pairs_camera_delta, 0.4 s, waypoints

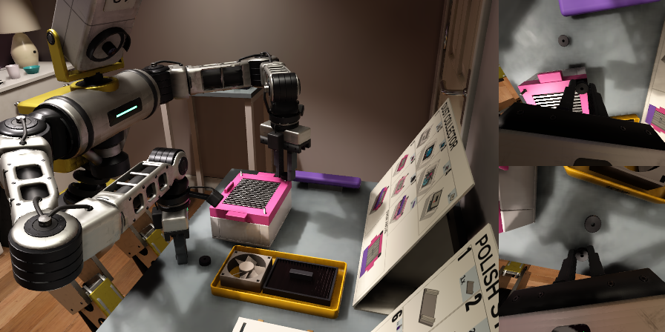R -142 185 889, 6 90 43, 15 41 -90, 22. L 86 18 1007, 5 90 43, 75 25 -61, 23. Base. Camera 1351, -6 -90 -43

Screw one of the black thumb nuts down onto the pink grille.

R: position x=+0 y=+0 z=+0 grip=-4 | L: position x=+1 y=+1 z=+1 rotation rx=+0.9 ry=+12.9 rz=+5.9 grip=-5 | base forward=+0 left=+0 turn_left=+0.0
